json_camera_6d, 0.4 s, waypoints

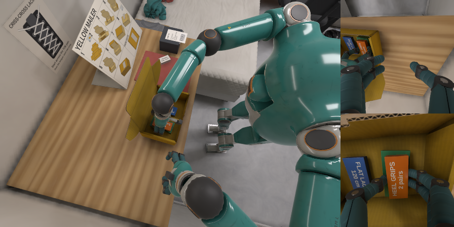R -36 49 723, -5 35 94, -31 89 -34, 34, tips 0 -25 145, 12 26 146, -12 26 147. L -6 187 518, -30 11 95, -32 92 -21, 50, tips 0 34 145, 12 -33 147, -12 -33 147. Base. Camera 741, 5 -34 -94
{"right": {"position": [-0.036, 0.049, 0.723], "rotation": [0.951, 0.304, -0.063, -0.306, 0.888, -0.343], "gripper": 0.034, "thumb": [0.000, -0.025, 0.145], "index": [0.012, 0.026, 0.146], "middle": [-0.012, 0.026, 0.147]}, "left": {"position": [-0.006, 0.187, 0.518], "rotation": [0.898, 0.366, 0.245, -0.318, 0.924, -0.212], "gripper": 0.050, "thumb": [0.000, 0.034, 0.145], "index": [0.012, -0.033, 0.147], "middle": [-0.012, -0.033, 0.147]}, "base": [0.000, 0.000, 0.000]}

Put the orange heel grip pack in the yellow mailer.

{"right": {"position": [-0.036, 0.048, 0.724], "rotation": [0.950, 0.305, -0.064, -0.308, 0.887, -0.343], "gripper": 0.047, "thumb": [0.000, -0.033, 0.146], "index": [0.012, 0.034, 0.147], "middle": [-0.012, 0.034, 0.147]}, "left": {"position": [-0.006, 0.187, 0.518], "rotation": [0.898, 0.366, 0.244, -0.318, 0.924, -0.212], "gripper": 0.050, "thumb": [0.000, 0.034, 0.145], "index": [0.012, -0.033, 0.147], "middle": [-0.012, -0.033, 0.147]}, "base": [0.000, 0.000, 0.000]}
